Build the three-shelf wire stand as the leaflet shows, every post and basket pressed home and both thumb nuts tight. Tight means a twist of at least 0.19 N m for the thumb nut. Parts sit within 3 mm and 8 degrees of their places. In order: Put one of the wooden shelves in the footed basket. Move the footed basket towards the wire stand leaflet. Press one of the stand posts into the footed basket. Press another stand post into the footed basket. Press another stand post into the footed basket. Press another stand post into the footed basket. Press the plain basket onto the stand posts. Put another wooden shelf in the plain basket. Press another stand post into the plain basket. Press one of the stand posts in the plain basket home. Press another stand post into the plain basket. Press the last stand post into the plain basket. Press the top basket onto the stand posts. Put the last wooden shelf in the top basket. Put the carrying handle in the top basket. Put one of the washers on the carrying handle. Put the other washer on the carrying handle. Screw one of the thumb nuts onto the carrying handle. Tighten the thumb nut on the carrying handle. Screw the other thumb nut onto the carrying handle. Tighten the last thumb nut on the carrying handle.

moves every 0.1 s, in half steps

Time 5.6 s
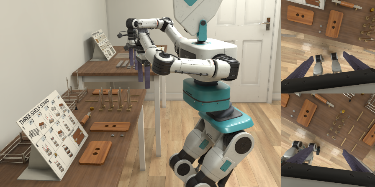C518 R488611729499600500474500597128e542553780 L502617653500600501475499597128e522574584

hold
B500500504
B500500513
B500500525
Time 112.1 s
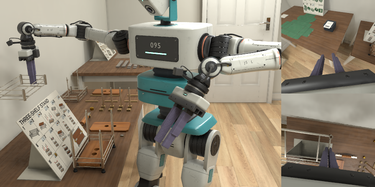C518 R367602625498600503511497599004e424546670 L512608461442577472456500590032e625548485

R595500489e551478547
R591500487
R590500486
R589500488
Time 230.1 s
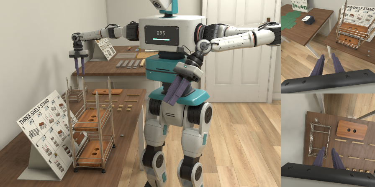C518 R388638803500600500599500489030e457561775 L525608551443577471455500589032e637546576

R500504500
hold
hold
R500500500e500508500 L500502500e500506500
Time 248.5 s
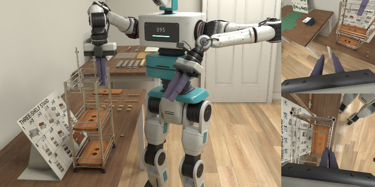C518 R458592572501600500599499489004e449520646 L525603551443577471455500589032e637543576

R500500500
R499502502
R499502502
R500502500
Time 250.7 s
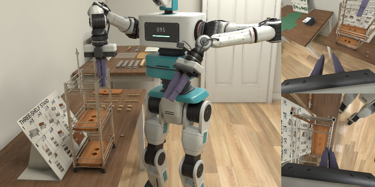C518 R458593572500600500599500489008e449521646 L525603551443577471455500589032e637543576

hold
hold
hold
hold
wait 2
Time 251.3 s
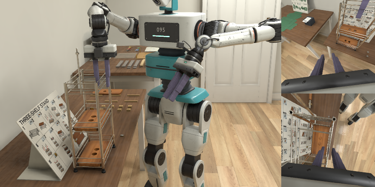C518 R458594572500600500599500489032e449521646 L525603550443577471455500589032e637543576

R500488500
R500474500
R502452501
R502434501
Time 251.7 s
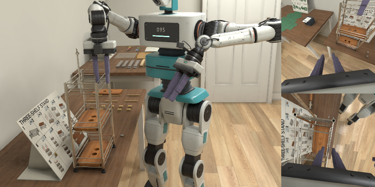C518 R458588572500600500599500489032e450519647 L525603550443577471455500589032e637543576

R503424502
R504426509
R507442538e492456535
R511464571
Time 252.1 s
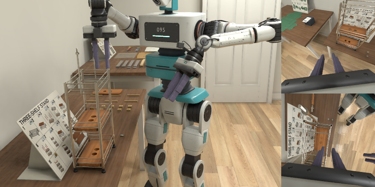C518 R459573575500600500599500489032e451512650 L525603550443577471455500589032e637543576

R518484595
R522498604
R522504604
R517506603e463476583
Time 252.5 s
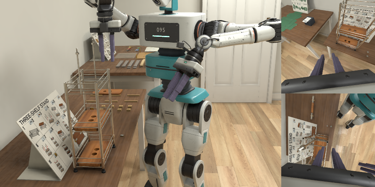C518 R463572596500600500599500489032e440503669 L525603551443577471455500589032e637543576

R510510604
R499518602
R479526596
R463534588
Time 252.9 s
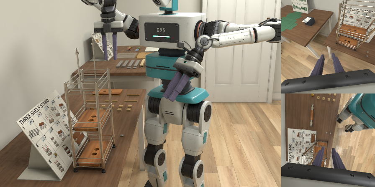C518 R463575618500600499599500489032e432502687 L525603551443577471455500589032e637543576

R450542582e461528580
R444548576
R444548573
R442550572
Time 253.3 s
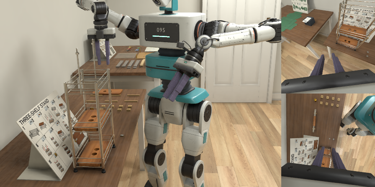C518 R451585635501600500599499489032e424510705 L525603551443577471455500589032e637543576

R443548575
R442548577e476578586
R443548578
R447548580e495592587
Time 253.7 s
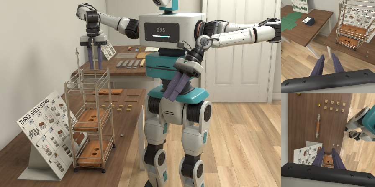C518 R439595652501600500599499489032e419526725 L525603551443577471455500589032e637543576

R447546583
R448546585504500500500
R451546588
R457544589506500502500
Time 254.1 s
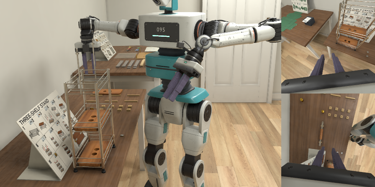C518 R428606670501600501599499489032e423546744 L525603551443577471455500589032e637543576

R462542590506500502500
R465540592507500500500e555560566
R468538596507500500500e561542565
R474536597507500500500e566524561
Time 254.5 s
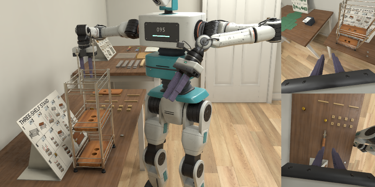C518 R421615690502600504599499489032e435560759 L525603551443577471455500589032e637543576

R478534598509500501500e566506556
R483532598509502501500e565484554
R487532603509502501500e568480550
R489530602509500501500
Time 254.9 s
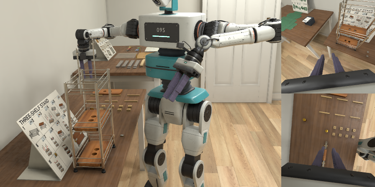C518 R417622712502599510599499489032e451559772 L525603550443577471455500589032e637543576

R493528600510500499500
R496530599510500499500e563502528
R495532601509500501500
R495532601507502500500
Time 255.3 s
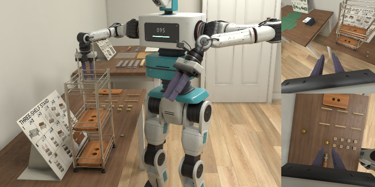C518 R416629734503599516599499489032e465559778 L525603551443577471455500589032e637543576

R498532600510502499500e551496516
R501532598510500499500
R502532601510500499500e543496511
R503532604510500499500 Le500498500
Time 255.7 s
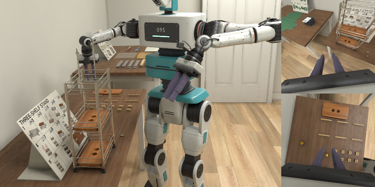C518 R416636756504597522599499488032e475558781 L525603551443577471455500589032e637543576

R504532602507500500500e528466508
R508534602507500500500e513436506 Le500494500
R514532601510502499500e502430501
R517532601510502499500e490430496 Le498490499
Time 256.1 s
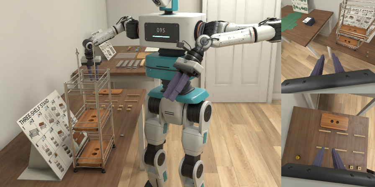C518 R418643778505596528599499487032e479547782 L525603550443577471455500589032e637541576

R520536598509500501500e484440492
R524534596509500501500e479448489
R528534594509500501500e471460489
R528536594508500498500
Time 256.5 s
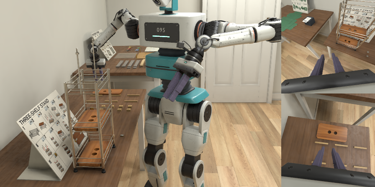C518 R423651799505594535599499487032e474536780 L525603550443577471455500589032e637542576

R531534593508500498500
R534534593509500501500
R531538586509500501500
R525542575507502500500e502544504
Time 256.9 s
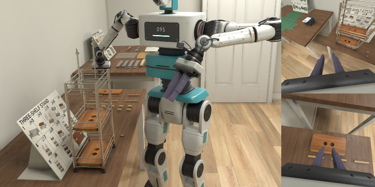C518 R430659820506591540599499487032e473540781 L525603551443577471455500589032e637542576

R516548553 Le500506500
R509552530503500499500e502554504
R504548512
R501544503
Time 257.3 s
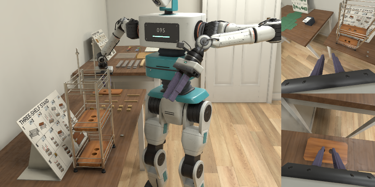C518 R433670827507591542599499486032e473551781 L525603551443577471455500589032e637543576

R497530501
R498520499
R498508499
hold
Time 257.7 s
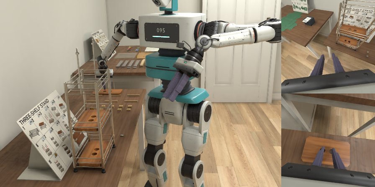C518 R432675828507590542599499486032e472555781 L525603551443577471455500589032e637543576

hold
hold
hold
hold
R500502500
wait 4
R500502500
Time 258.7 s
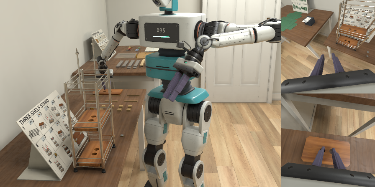C518 R432675828507590542599499486032e472555781 L525603551443577471455500589032e637543576

R500504500e506508502
R498508499 Le500496500
R498510499e507516500
R499510502
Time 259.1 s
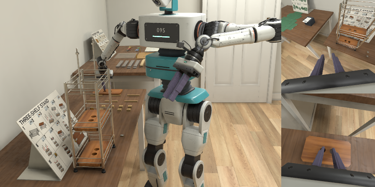C518 R432676827507590542599499486032e473558781 L525603550443577471455500589032e637543576

R499510502e507516500
R500506500
R500508500
R500508500e506514499
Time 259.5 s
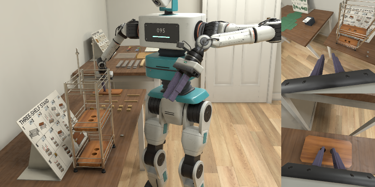C518 R432678828507590542599499486032e473560781 L525603551443577471455500589032e637543576

R498506499
R500504500
hold
hold
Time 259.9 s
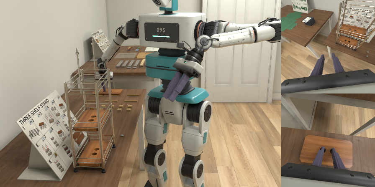C518 R432679827507590542599499486032e474562780 L525603551443577471455500589032e637542576

hold
R500500500500500500493
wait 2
R500500500500500500504
hold
R500500500500500500493
hold
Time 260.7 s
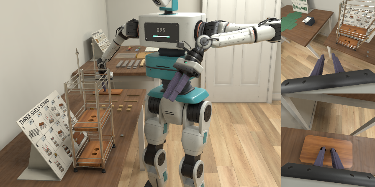C518 R432679827507590542599499486026e474562780 L525603551443577471455500589032e637542576

hold
R500500500500500500504
R500500500500500500493
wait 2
R500500500500500500504
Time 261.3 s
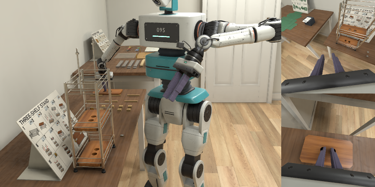C518 R432679827507590542599499486019e474562780 L525603551443577471455500589032e637542576

R500500500500500500504
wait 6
R500496500
R500490500
R500480500
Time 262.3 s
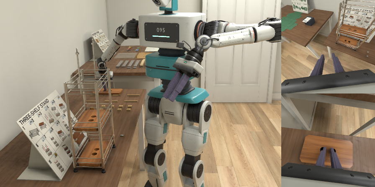C518 R432678827507590542599499486018e474561781 L525603551443577471455500589032e637542576

R501470498
R501458498
R499446497e516460505
R497432493 Le500500500
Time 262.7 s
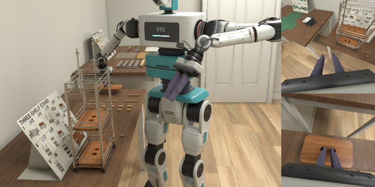C518 R432668827507590542599499486018e476554782 L525603551443577471455500589032e637542576

R494420487
R491414480e507424497
R492416476500498500500e486406489
R489426462500492500500e470400476
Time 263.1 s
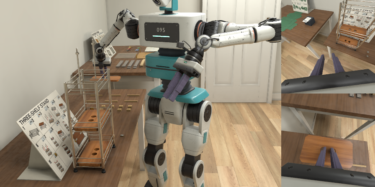C518 R430649822506590542599500488018e477537781 L525603551443577471455500589032e637542576

R485434450500488500500e460400465
R484446435500486500500e458410459
R485452431500484500500e467424462
R483462425498482499500
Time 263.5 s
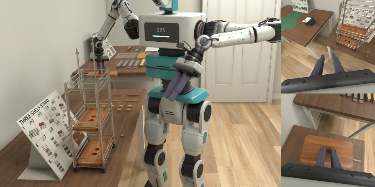C518 R426638808501590543600500499018e470518773 L525603550443577471455500589032e637543576

R482468424498480499500
R479468421500480500500
R478466419500480500500
R479466421500480500500e508480488
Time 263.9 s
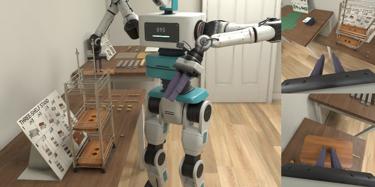C518 R422631791494590543599499515018e470510769 L525603551443577471455500589032e637542576

R484470428500482500500
R488476448500486500500
R493484467498492499500
R495494482498496499500
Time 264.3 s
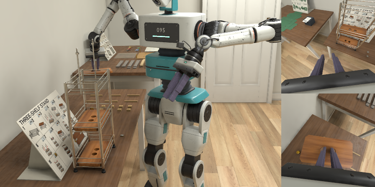C518 R419626781491590542597499523018e471507767 L525603551443577471455500589032e637543576

R499500494500498500500
R500500500
hold
B500500501
B500500508
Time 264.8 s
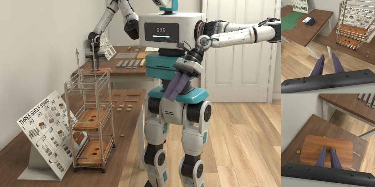C518 R419627780490590542597499524018e470507767 L525603551443577471455500589032e637543576

B500500522
L503500499 B500500538
R499498497 B500500551
B500500561
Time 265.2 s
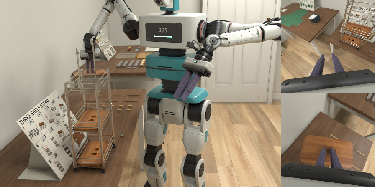C518 R409627767486590540594499534018e462507759 L539603549446577465446500584032e648543586

R499500497 B500500567
B500500570
L503500499 B500500570
R500498500 B500500565
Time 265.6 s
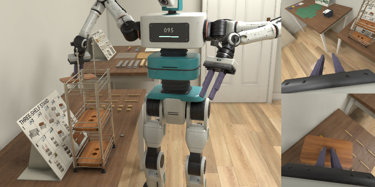C518 R395627736478590537585499553018e447507739 L567603550454577455429500571032e666543609

L500500500 B500500557
B500500546
B500500532
R501498503 L498502499 B500500516
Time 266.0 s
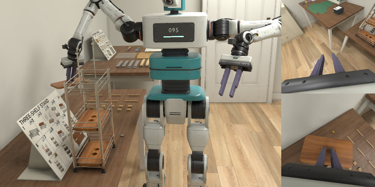C518 R388627713473590533577499564018e440507724 L585603554461577449420500560032e675543627

R501498506 L496500500 B505500504
L497500501 B517500499
R499500497 B533500499
B546500500
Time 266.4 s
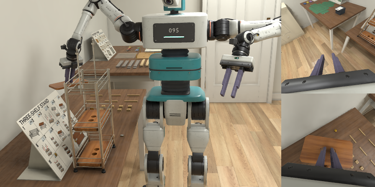C518 R387627707473591532576500565018e439507717 L584603548462576448420500559032e674543621

B553500500
B552500500
B544500500
B531500500
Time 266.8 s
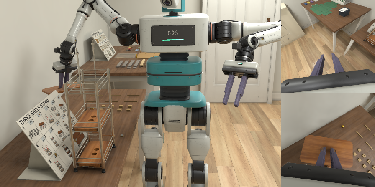C518 R384627684473590533576499565018e436507695 L581604526462577449420500559032e670543599

B514500500
B502500493
B498500478
R501500503 L499498502 B498500460
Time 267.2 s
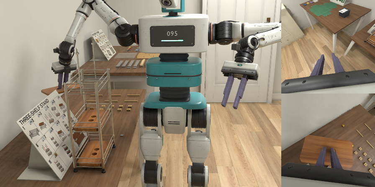C518 R384627686474590534578499563018e436507695 L577603522460577450421500562032e668543592

R500500500 L498502496 B500500446
B501500438
R501498503 L498500499 B501500437
B500500442
